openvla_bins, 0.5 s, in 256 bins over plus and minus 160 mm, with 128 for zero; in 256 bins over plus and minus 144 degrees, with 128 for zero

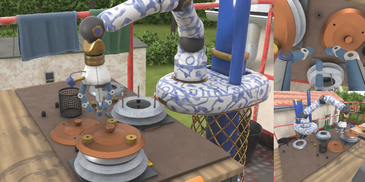R -122 55 1053, 2 92 38, -24 -37 90, 36, tips 0 -26 146, 22 13 146, -22 13 147. Base. Camera 1361, 0 -93 -36

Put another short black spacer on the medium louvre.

83 163 93 127 138 133 51 128 130 128 125 126 127 131 126 127 128 128 128
